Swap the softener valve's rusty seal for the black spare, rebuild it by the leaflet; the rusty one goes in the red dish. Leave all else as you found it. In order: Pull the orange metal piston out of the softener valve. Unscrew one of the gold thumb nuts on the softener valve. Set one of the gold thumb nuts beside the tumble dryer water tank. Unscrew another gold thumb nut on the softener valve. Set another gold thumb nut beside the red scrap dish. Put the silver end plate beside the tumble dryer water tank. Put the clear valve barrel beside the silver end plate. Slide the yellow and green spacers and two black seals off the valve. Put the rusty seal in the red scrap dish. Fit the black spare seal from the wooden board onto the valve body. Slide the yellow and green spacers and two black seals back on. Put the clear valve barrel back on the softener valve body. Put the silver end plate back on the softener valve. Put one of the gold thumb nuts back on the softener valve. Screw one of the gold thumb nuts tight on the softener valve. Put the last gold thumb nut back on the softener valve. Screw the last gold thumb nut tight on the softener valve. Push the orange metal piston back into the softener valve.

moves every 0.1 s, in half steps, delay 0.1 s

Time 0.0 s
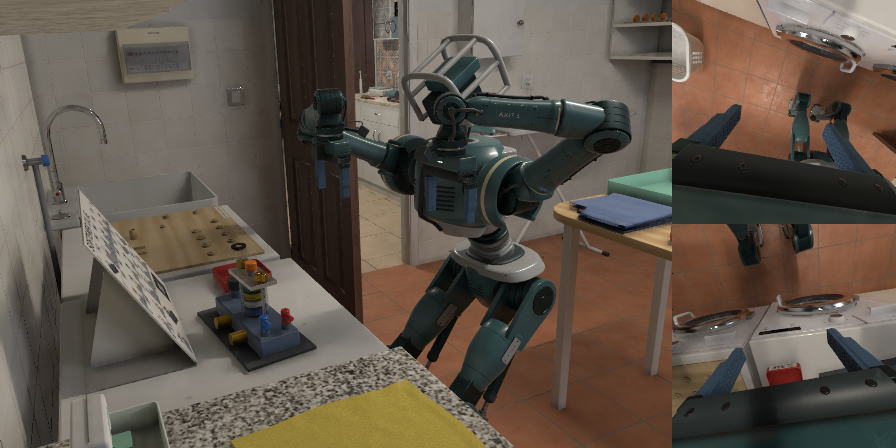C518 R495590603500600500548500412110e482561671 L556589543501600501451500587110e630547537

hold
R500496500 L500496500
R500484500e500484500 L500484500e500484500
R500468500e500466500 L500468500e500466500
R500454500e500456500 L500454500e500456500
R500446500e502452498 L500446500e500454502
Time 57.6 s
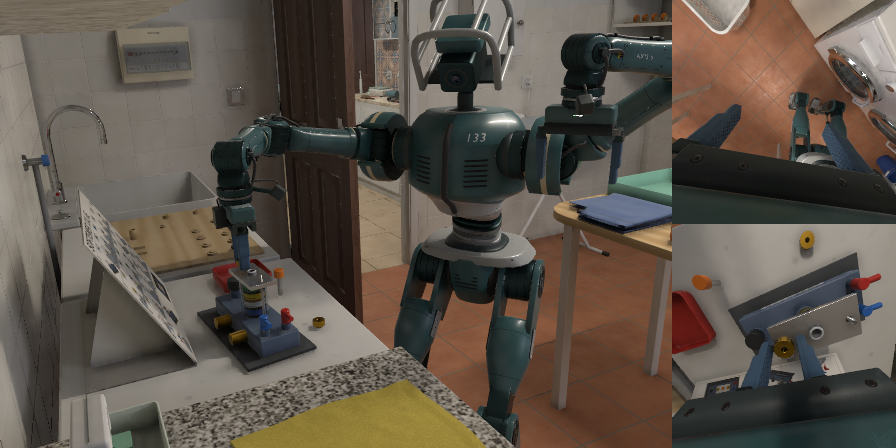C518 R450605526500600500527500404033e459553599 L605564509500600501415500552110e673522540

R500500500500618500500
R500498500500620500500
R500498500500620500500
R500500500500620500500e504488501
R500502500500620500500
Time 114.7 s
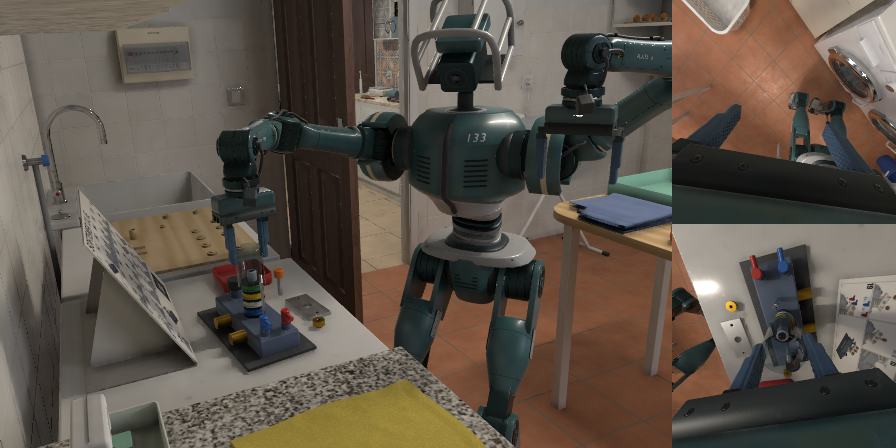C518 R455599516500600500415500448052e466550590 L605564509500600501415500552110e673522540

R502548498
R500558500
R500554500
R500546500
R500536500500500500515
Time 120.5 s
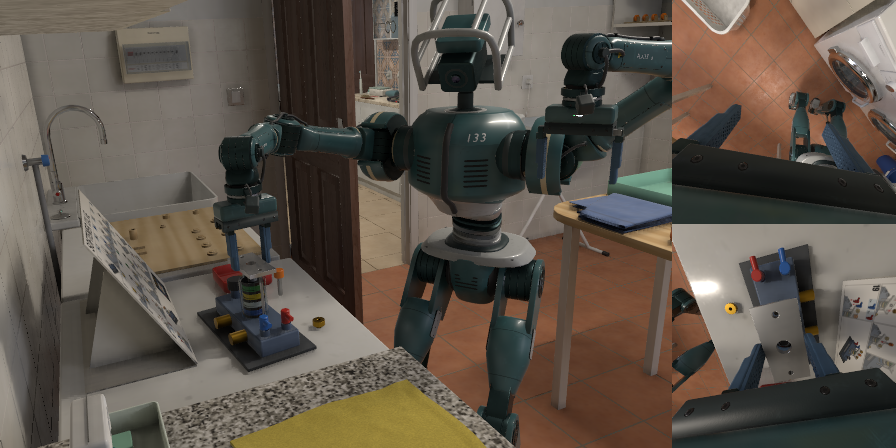C518 R456603516500600500415500448053e466552590 L605564509500600501415500552110e673522540

R500512500
hold
hold
hold
R500510500
R500520500500500502515
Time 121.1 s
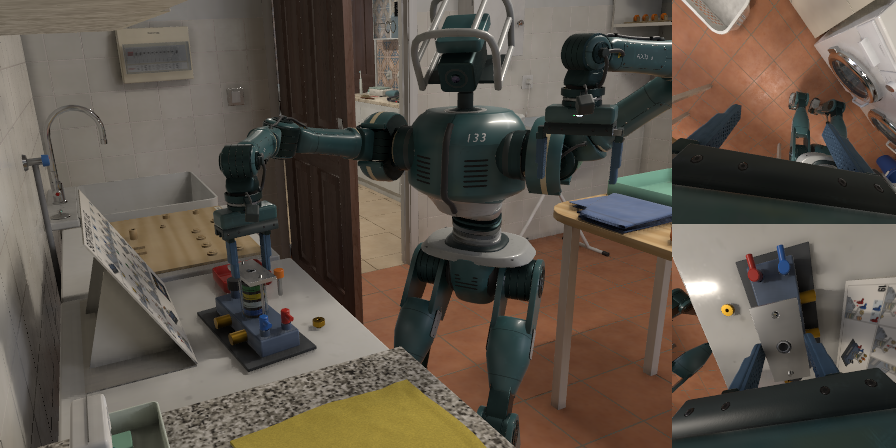C518 R456606515500600500415500448053e466553590 L605564509500600501415500552110e673522540

R500516500
hold
hold
R500496500
R500474500
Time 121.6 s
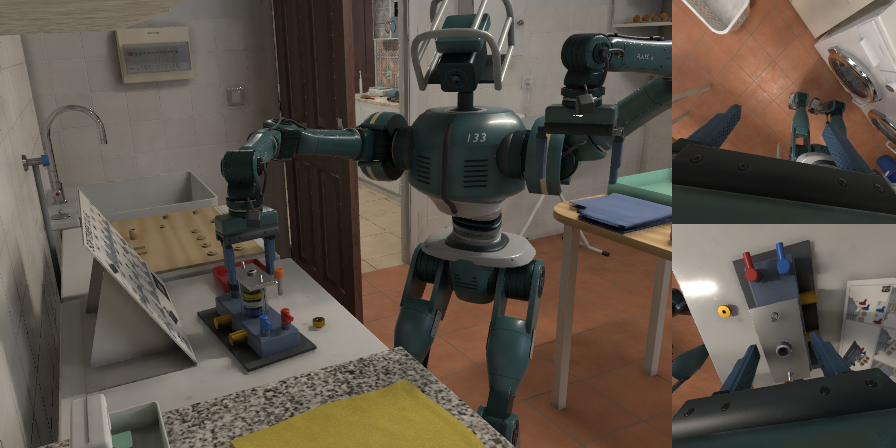C518 R456609515499600500415499448068e465554590 L605564509500600501415500552110e673522540

R500452502500500498472
R495450515
R487466534
R472492562e463482566
R463514586e450494589
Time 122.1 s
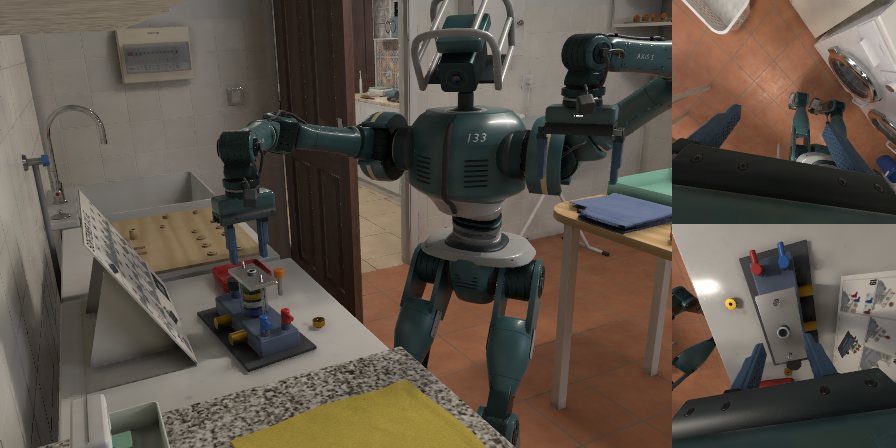C518 R455599519500600500415500448046e464550593 L606564509500600501415500552110e673522540

R459532594500500500500
R462544592
R465556589
R469566587
R471576580
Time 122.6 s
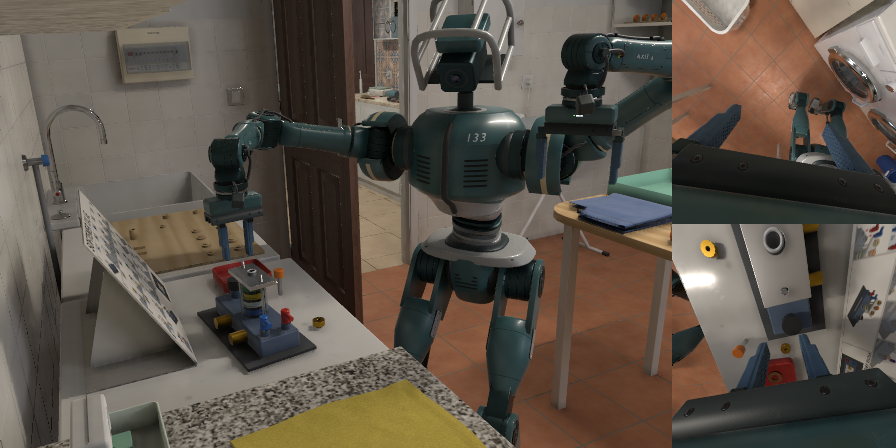C518 R445608543499600500415499448040e452553618 L605564509500600501415500552110e673522540

R473582568
R482576545
R491560523
R496534507
hold
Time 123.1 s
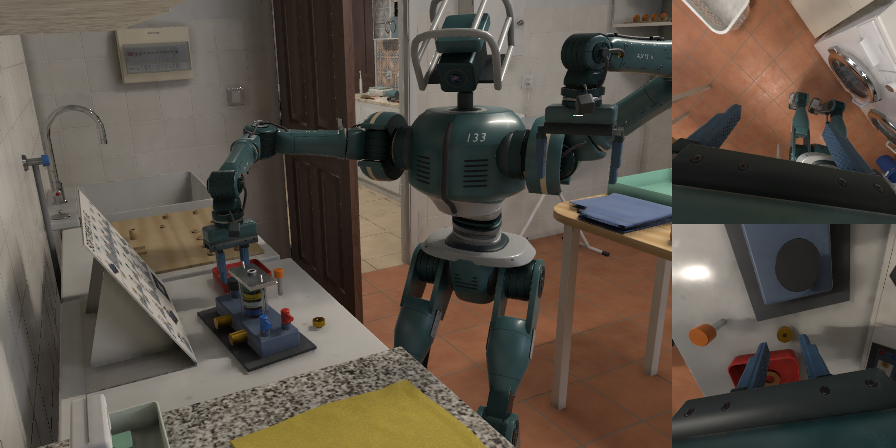C518 R439628558500600500415500448040e449561632 L605564509500600501415500552110e673522540

hold
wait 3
R500500498
hold
hold
hold
